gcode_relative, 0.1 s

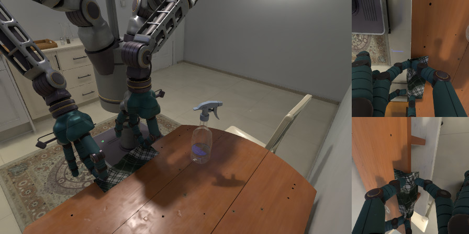R 583 -526 801, 57 2 -82, -82 -2 -57, 28, tips 0 -29 232, 37 164 207, 0 27 235, -37 164 207. L 595 -323 833, 0 0 -100, 100 3 0, 0, tips 0 18 232, 37 -138 227, 0 -10 235, -37 -124 232. Camera 1115 -720 1354, -56 64 -53, 74 67 2

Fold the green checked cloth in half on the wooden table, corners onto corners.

T1 G91 G1 X-0.2 Y-0.2 Z-0.9 A0.0 B0.1 C0.0 S28.3
T2 G91 G1 X0.1 Y0.1 Z0.0
